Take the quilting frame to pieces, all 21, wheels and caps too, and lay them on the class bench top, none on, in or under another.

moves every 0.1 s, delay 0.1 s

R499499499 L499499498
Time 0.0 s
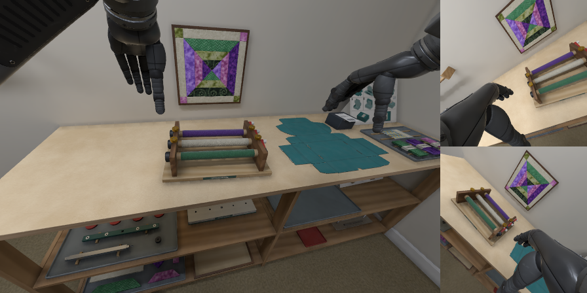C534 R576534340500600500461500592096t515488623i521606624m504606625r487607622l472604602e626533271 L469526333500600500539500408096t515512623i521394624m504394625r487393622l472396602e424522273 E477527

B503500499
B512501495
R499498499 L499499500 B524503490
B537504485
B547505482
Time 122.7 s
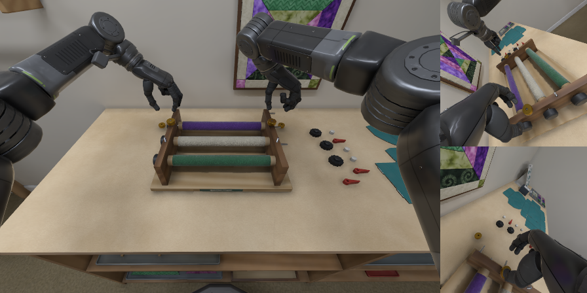C544 R544571367500600501599500489039t515520625i523574625m506573625r490541566l478539559e561524302 L457571367500600501400500504039t515480624i523426625m506426625r490460566l479461560e411538299 E500536

R496513492499510500500 L505512492499507500500
R499506496
hold
hold
hold
R500506499 L501505499
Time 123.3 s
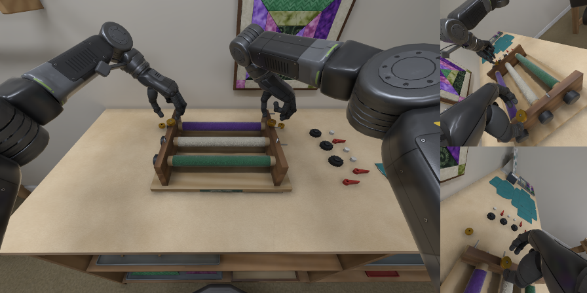C544 R543575365500600500598500480039t515520625i523574625m506573625r490541566l478539559e559526303 L458575366500600500400500510039t515480624i523426625m506426625r490460566l479461560e411540300 E500536

R500512499t500504500i500497500m500497500 L501512499t500498500i500502500m500502500
R501516499t500509500i500492500m500491500 L500516499t500492500i500508500m500508500
R501514498t500506500i500494500m500494500 L500514499t500489500i500512500m500511500
R501509498t500508498i500496499m500496498r500500499 L500508499t500499500i500501500m501500500
Rt501517495i499493498m500494497r500500497l501500498 L501502498t501491498i500503499m500502499r500500498l500500499
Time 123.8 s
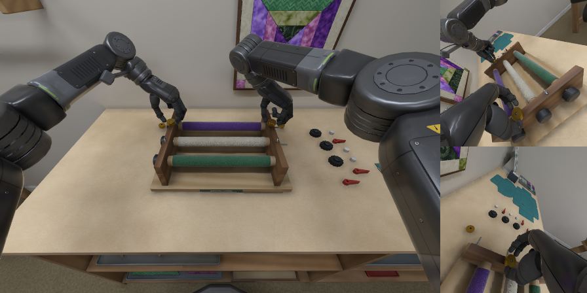C544 R543581365500600500598500481026t515526625i523568625m506567625r490541566l478539559e560529304 L458581366500600500400500510026t515474624i524433625m506433625r490460566l479461560e410543300 E500536

Rt502526491i499489497m500489496 Lt502481494i499507497m500506497r500500497l500500497
Rt503526491i499489497m500489496r500500497l501500497 Lt503472490i498514496m499514495r500500497l501500497
Rt503526491i499489497m500488496r500500497 Lr500500497
R502499499500488500500l500500498 L502498498500488500500r500500497l501499498
R502499499500468501500i498489497r500500497l500500498 L502498499500467501500m500510496r500500497l500500498
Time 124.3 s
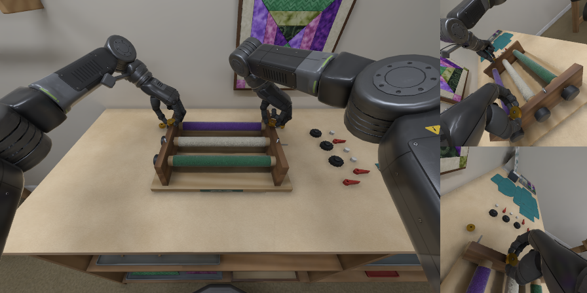C544 R543582365500600500598500481020t515529624i524565624m506565624r490540562l479540556e561529304 L458582366500600500400500510021t514471623i523435625m506435624r490460563l479461557e410544300 E500536

R502498499500453501500l500500498e540482488 L502498499501452501500r500500497l500500498e459492475
R502499499500449500500r500500497l500501498 L502498499501450500500r500500497l500500498
R502499499500451500500 L502498499501452499500e477478480
R502499499500453500500r499501498l500501498 L502499499500454499500r500499498l500499498
R502499499500455501500e539498484 L502499499500455500500e496471489
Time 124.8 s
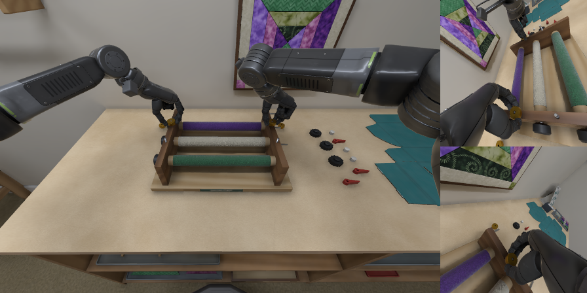C544 R543581365500600500587500550020t516529624i523564625m507565624r491540558l479540553e579522299 L458581366499600500419499442020t514471623i523435625m506436624r490460559l479460553e395538290 E500536

R502499500500456501500 L502499500500456500500
R502499500501455501500t500527490r500501499l500501499 L501499500500455500500r499499498l500499499
R501499499501453500500e537510482 L501499500500453500500e520472504
R501499499500453500500 L501499500500453501500
R501499500500453500500r500501499 L501498500500453501500t505475491r500498499
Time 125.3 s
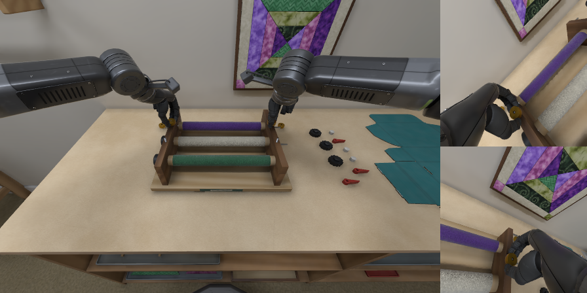C544 R543581365501600500518500598020t516529624i523565625m507565624r490542557l478542551e600525289 L458581366501600500492500400020t513470623i523435625m506435624r490458556l478459551e399522288 E500536

R501499500500452501500e524518489 L500498500500452501500e537484515
R501499500501453501500 L500498500500452501500
R501499500501454501500 L500498500500453501500
R501499500500454501500e503533507 L500498500500453501500e544499518
R500499500500452500500e493543515 L500498500499452501500
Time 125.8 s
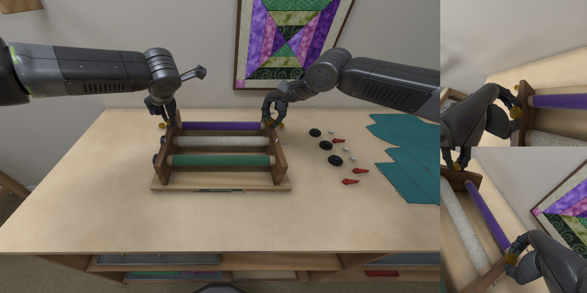C544 R542581365501600500448501585020t516529624i523565625m507565625r490543556l478542551e607533286 L458581366501600500560500420020t514470623i523435625m506435624r490457556l478459551e413517294 E500536

R501499500500449500500e481546522 L500498500499450501500
R501499500500447501500 L499498500499447501500
R500499500500444501500 L499498500500443501500
R499499500500454501500t499513496i499494498m499494498 L499498499500454500500t503487496i499506498m500505498
R499498499500474500500t500499500i500499500m500499500 L499497498500475500500t501500500i500499500m500501500e526512507
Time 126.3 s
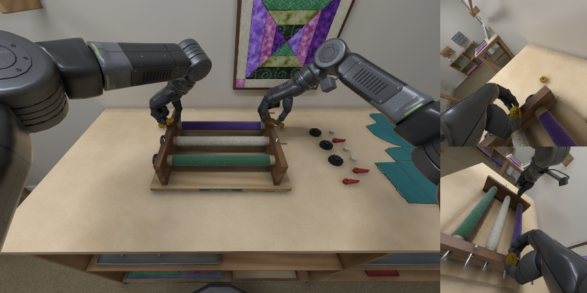C544 R543581365500600500401500514020t517530624i523566625m507565625r490543556l478542551e596548296 L458581366500600500600500497020t513470623i523435625m506435624r490457556l478459551e436523302 E500536

R499498499500503500500t500498500i500501500m500501500 L499497498499504500500t501501500m500499500
R500499499500531499500t499498500i500501500 L499498498499531500500t501502500i500498500m500499500
R501500498500548499500t499499500i500502500m500502500 L500500498499547500500t501501500i500498500m500498500e462480488
R500499498501552500500t500498500i500502500m500502500 L500499497500551500500t500502500i500497500m500498500
R499499498501552501500t500497500i499503500m500504500e528490480 L499499497499551500500t500502500m500497500
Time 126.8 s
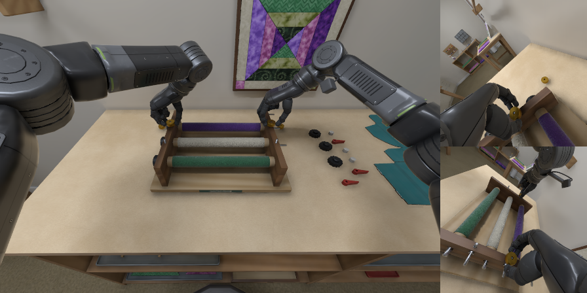C544 R543582365501600499404501528026t517527624i524569625m506567625r490543556l478542551e599549294 L458582366500600500598500481026t514473624i523433625m505433625r490457556l478459551e432521301 E500536

R498498499501550501500 L499498499499550499500t500503500i500499500m500499500r500501501l500500501
R498498499501549500500t500497500i500501500m500501500r500500501l500500501 L499500499500549499500t501503500i500499500r500502504e457499484
R498499499500549500500t499498500i501499500r500500503l501498503 L499500499500549499500m501500500r500501503l501502505
R499498499500551500500r500499504l500499503 L499500499500550499500t501501501m501499501r500501506l500501503
R498498499500552500500r500498507l501498505 L499499499500551499500i500499501l501503504e461513484
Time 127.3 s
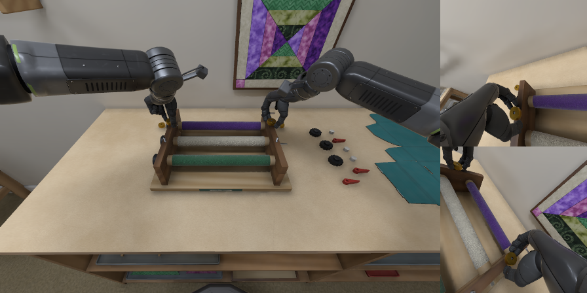C544 R543581365500600500461501592032t517523624i523571625m506570625r490542557l478541552e608542288 L458581366500600500547500412031t514477624i523430625m506431625r490458559l478459553e410517292 E500536

R498498499501549500500t499500500m500501500l500499503 L499500499500548499500r500500502l501502503
R499498499500547500500r500500503l500500503 L499499499500546499500i500499500r500500502l501501503
R500499499500546500500r500500502l500500502 L499500499499545499500r500500502
R500499500499545499500r500500502 L500499500500544499500
R500500499499544499500i500501500 L500500500500544499500r500500502l500499501e493534506
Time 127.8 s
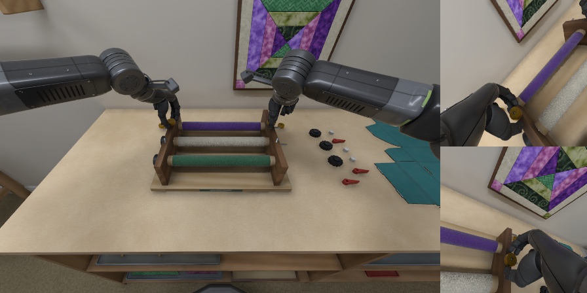C544 R543581366499600501544500590032t515523624i524570625m507571625r490541564l478540558e596538295 L458581366499600500465500406033t515477625i523429625m506429626r490459564l479462558e394526286 E500536

R499500498499545500500l501500501e459495517 L500499499500545500500e501545513
R499500498499548500500e453483514 L500499499500548500500r500501501e513551520
R500499498499551500500t500503500i500496500m500496500e446474510 L500499499500551500500t500495500i500503500m500505500e527544525
R501499498499554499500t500504500i500495500m500495500e441480509 L500501499499554500500t500494500i500509500m500506500
R501497499500551499500t500504500i500495500e445496508 L501500498499551499500t500494500i500504501m500506500
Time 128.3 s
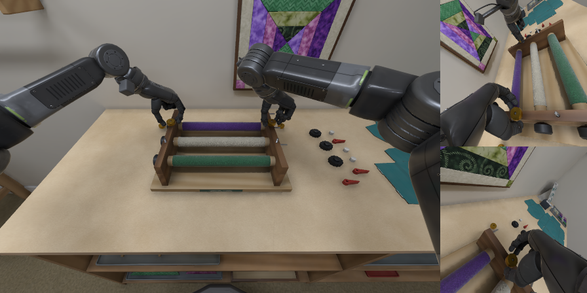C544 R543582365500600500598500520030t515524624i524569625m506569625r490541566l479540559e570530303 L458581366500600500405500470029t515475625i523431625m506432626r490460566l479461559e402549296 E500536

R500497499501533500500t500501500i500495500m500495500 L503498498500534499500t500495500i500501500m500502500
R501499498500512500500t500498500i500495500m500495500 Lt501492498i500502499m500504498
Rt500506499i499497499m500497499 Lt501481494i499508497m500508496r500500497l500500498
Rt501518496i499494498m499493497r500500498l500500498 Lt502472489i499512496m499512494
Rt502527491i498489496m499489495r500500497 Lt503471489m499512495r500500497l501500497
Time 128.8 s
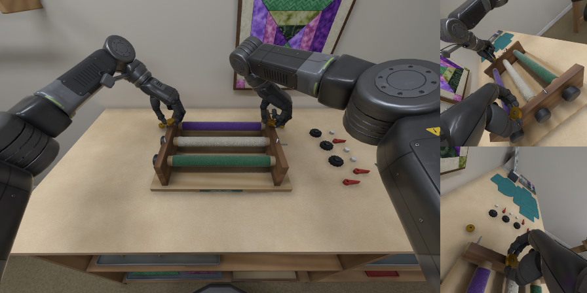C544 R543581365500600500598500481024t515525624i524563626m507565626r490541566l479540559e561530304 L458581365501600500400501509022t515472625i524435625m506436625r490460565l479461559e410548300 E500536

R501499498500486500500t502526490i498487495m499487494l500500497 L502497499500486501500t502471489i498512496m499513495r500500497
R502499498500464501500t501523493i498487496m500487495r500500497e530484492 L502497499500464501500r500500497l501499498
R502498498500450501500t501521493r500500497l501501498 L502497498501449501500r500500497l500500498
R501498498500448500500t500519494i498490497m500489496l501501498 L501498498501447500500r500500497l500500498
R501499499500450500500t500522493i498489497r500500497l500501498 L501498499501450500500
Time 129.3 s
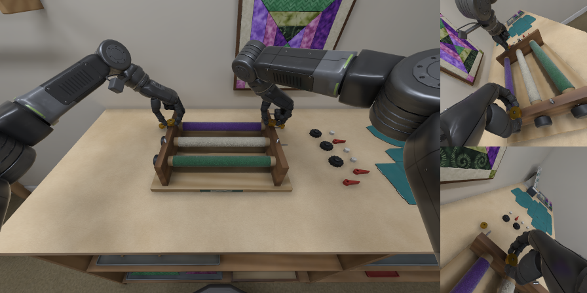C544 R543582365500600500595500530020t517528624i524563625m507565625r490540561l479540555e576525300 L458582366499600500408499460020t514471624i523435625m505436625r490460560l479460555e396549292 E500536

R502499499500451501500t500525492i498487496m499488495l500500498e543496483 L501498500500452500500r500499498l500499498
R502499499500451501500t501527490i498486495m499486494r500501497l500500498 L501498500501451500500
R502499499500451500500t500527490l500500498 L501498499500450500500
R502499499500448500500l500501498 L501498500500448500500r499499499l500499498
R502499499500448501500r499501498e538513480 L501498500500448500500
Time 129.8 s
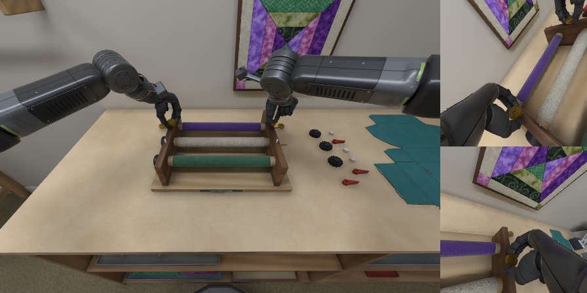C544 R542582366500600499547500588020t516529624i524563625m506564625r490541558l479541552e593525294 L458582366500600500462500408020t514471624i523435625m505436625r490459558l479459552e392543289 E500536

R502499499500449501500 L501498500501449501500
R502499499501451501500 L501498500500450501500t504472489r500499499
R502499499501452501500 L500498500500451500500
R502499500500453501500 L500498499500452500500e539493519
R502499500500454500500 L500498499500454500500
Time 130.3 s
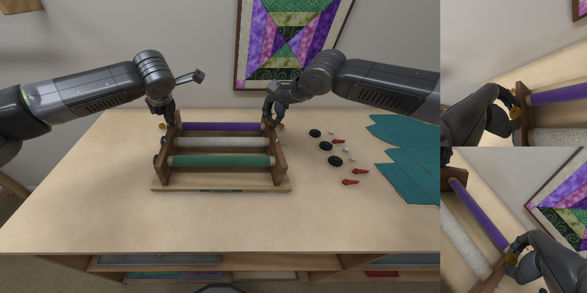C544 R542582365500600500462500592020t516529624i524563625m506565625r490542556l478542551e607533286 L458582366500600500547500412020t514471624i523436625m505436625r490458556l478459551e405539297 E500536

R502498501500453500500e492537514 L500498499499452501500e546488515
R501498501500451500500e481545522 L500498499499450500500e552478510
R502499501500449501500 L500498499499448501500e556476508
R502499500500446501500e456516529 L499497499500446500500e557488508
R501498500500455501500t499515495i498492497m500492497r500501500 L500497499500455500500t502484495i499507498m500508497
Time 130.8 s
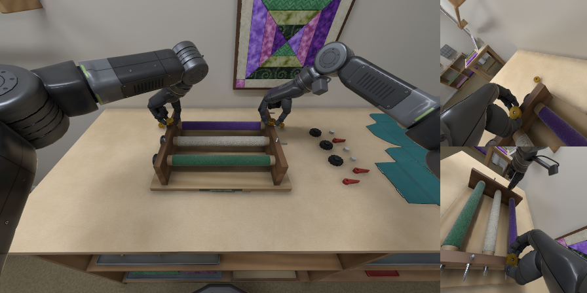C544 R542581365501600500405501533020t516529624i524563625m506564625r490542556l478542551e601548293 L458581366500600500598500478020t514471624i523435625m505436625r490458556l478459551e427530303 E500536

R500498500499474501500t500501500i500499500m500499500r500500499 L500497499500475500500t500498500i500501500m500501500
R500498500500501500500t500499500i500501500m500501500r500499500 L500497498500502500500t500501500i500499500m500499500
R501499500500529499500t499498500i500501500m500502500r500499500 L499497498500530500500t500502500i500499500m500499500e473486493
R501500499500547499500t499499500i500501500m500502500 L499499498500548500500t500502499i500498499m500499499
R501499498500553500500t499498500i499501500m500503500r500501500e538497475 L499499498500553500500t500502500i500498500m500498500
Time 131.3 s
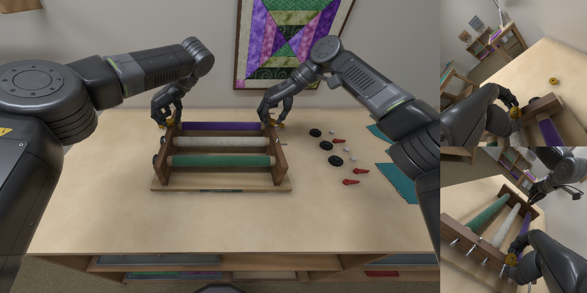C544 R543581365501600500400501508024t517527624i525566626m506566625r490541556l478542551e595550297 L458581365500600500600500502025t514473625i524433625m505433626r490458556l478459551e435529303 E500536

R500499499500552501500t499496500i499504500m500505500r500500503l500499502 L500500499500551499500t500505500i500495501m500496500r500501502l500501502
R499499500500551501500i499505499r500499503l500498505 L499499499500550499500t501504500i500496501m501497500r500502506l500502505e457494484
R499500499501550501500t499498500i499504499m500502500r500499507l500499504 L499500499500549499500i500498500m501498500l500501504
R499498499501550500500i499501500 L499499499500550499500t501500500l501502503
R499499499500552500500r500499503l501499503 L499500499500552499500i500501500r500500502l501501504e458510481
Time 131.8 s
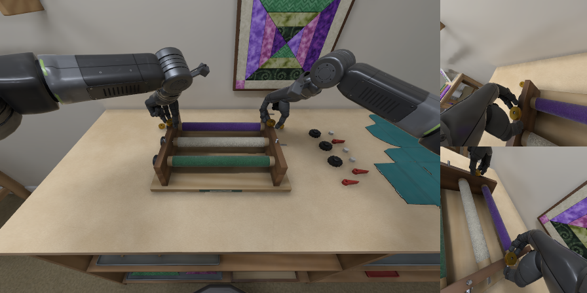C544 R543582366500600500452500588034t516523624i524572625m506571625r490540561l478540555e608545288 L458582366500600500556500417034t515478624i524429625m506430626r490460562l478460555e407526295 E500536

R498498500500554500500i500499500r500500502 L499499499500553499500r500500502
R498498499500553500500r500500502l501499503 L499499499500552499500r500500502
R499498499500551500500r500500502 L499499499500550499500r500500502
R500499499500549499500r500500502 L499499500500548499500r500500502l500500501e483519493
R501499500500547499500l500500501 L500499500500546499500
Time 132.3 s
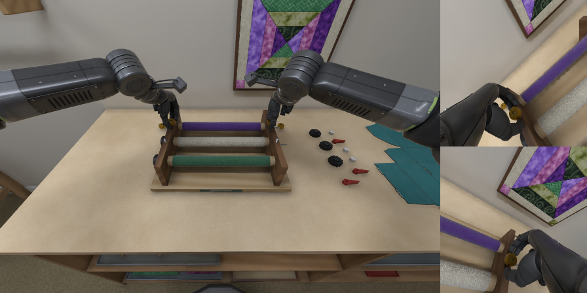C544 R543581365499600500531500595033t515523624i524571625m506571625r490540565l479539559e599541294 L458581366499600500478500402033t515477624i524430625m506430626r490460564l479461559e394532288 E500536

R500499499499547499500e459495519 L500499500500546499500
R500499499499548500500e455483516 L501498500500547499500e508537513
R499499498499549500500e451473512 L500498499500549499500e520546522
R500499498499552500500t500505500i500496500m500495500e445471509 L499501498499552500500t500495500i500505500m500506500e533539527
R501498499499555499500i500491500e439481508 L500500499500556500500
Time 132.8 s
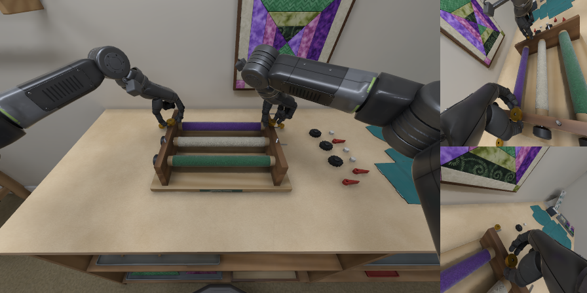C544 R543582365500600500594500533033t515523624i524571625m506571625r490540566l479539559e574531303 L458581366500600500409500458032t515477624i524430625m506430626r490460566l479461559e399549294 E500536

R501497499500547499500t500505500i500496500m500495500e447493506 L502499499500548500500t500495500i500505500m500506500
R501497498501527500500t499500500i500496500m500495500 L502498498500527500500t500496500i500505500m500501500
Rt500505499i500499500m500497499 Lt500491498i499504499m500504498
Rt502516496i499493498m500493497r500500497l500501498 Lt501480494i499508497m500508496r500500497l501499498
Rt503527491i498489496m500490495l501500497 Lt503471489i498512495m499514494
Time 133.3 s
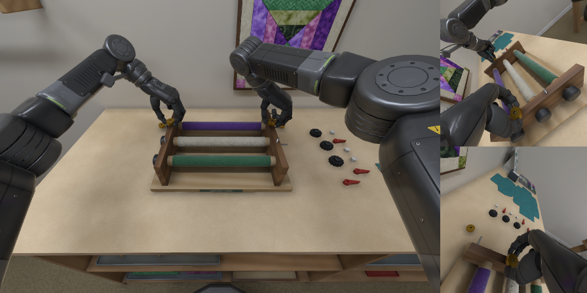C544 R543581365500600500598500480024t515526625i524564625m506565626r490540566l479539559e561529304 L458581365501600500400501509023t515473625i524435626m506435626r490460566l479461559e410549300 E500536

R500499499500497500500t503528490i498488496m500489495r500500497l501500497 L501498499500498500500r500500497l501499497
R501499499500479500500t503528490i498486496m500487495r500500497l501501497 L501498499500480501500i498513496m499514494r500500497
R502498499500458500500r500500497l501500498 L502498498500458501500l500500498
R502498498500448500500r500500497l500500498 L501498498501447500500i498514496r500500497l500500498
R501499499500448500500r500500497l500500498e543487484 L502498498501447500500
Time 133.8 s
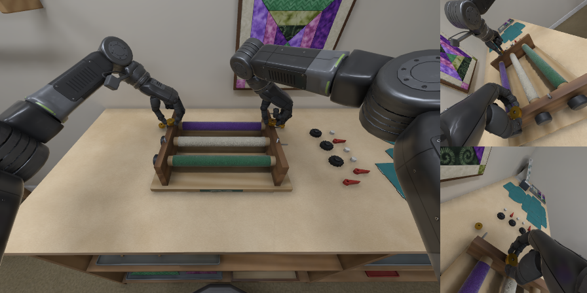C544 R543581365500600500598500518020t516528624i524563625m507564625r490540561l479539555e573525301 L458581366499600500404499472020t515471624i524436625m505437625r490460561l479460555e399551294 E500536

R501499499500449501500 L502498499500449500500m501513495r500499497l500499498
R502499499500450501500t502528489r500501497l500501498 L502498499500450500500
R502499499500451500500t501522493i498490497m499491496l500501498e542503482 L502499499501451500500r500499498l500499498
R501499499500450500500t501523492i498490496m499491496 L502499499501450500500
R501499499500448501500t501526491i498488496m499489496r500501499l500501499 L501498499500448500500t505473490r500499498l500499498
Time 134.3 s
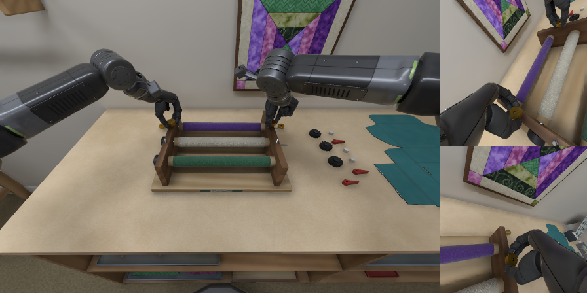C544 R543581365501600500549500587020t516528624i524563625m506564625r490541557l479541552e594524292 L458581366500600500460500408020t513471624i524436625m506436625r490459558l478459553e393545290 E500536

R502499499500449501500t501528489i498486495m500488495e536516482 L501498499500447501500
R502499499500452501500r499501499 L502498499500450501500
R502499499500453500500r499501499 L501498499500452501500r499499499
R501499500500454501500 L501498500500453501500e538492520
R501499500500455501500 L501498500500455501500t506473489
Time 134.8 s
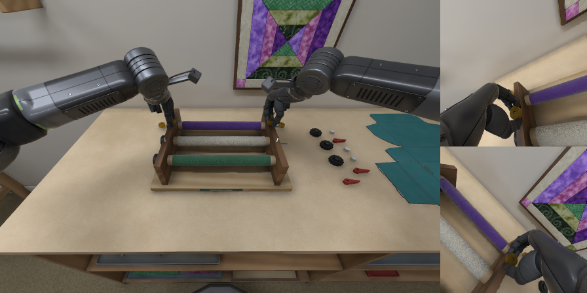C544 R543581365501600500472500596020t516529624i524564625m506564625r490542556l478541551e606530286 L458581365501600500537499407020t514471624i524436625m506436625r490458556l478458551e402541296 E500536

R501498500500454501500e498533510 L501498499500454501500e543490517
R501498500500452500500e488544518 L501499499499451501500e548479514
R501499500499451501500e476542524 L501499500499450501500e552471510
R501499500499447501500 L500498500500447501500e558473508
R501499500499446500500t499524491i498487496m499489495r500501500 L500498499500446501500t505475491i497513496m499512495e562484507
